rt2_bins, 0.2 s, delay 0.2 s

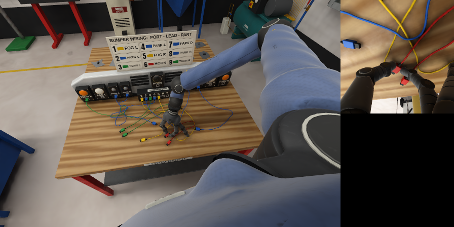R 561 -289 882, -7 23 -97, -75 -65 -10, 64, tips 0 -14 176, 15 126 155, -15 18 179. Base. Head -30 53. Camera 121 -46 1751, 52 -30 -80, -51 -86 0

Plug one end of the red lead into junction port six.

0 128 128 133 128 128 128 173 128 128 128 128 128 128 128 128 128 128 128 128 128 128
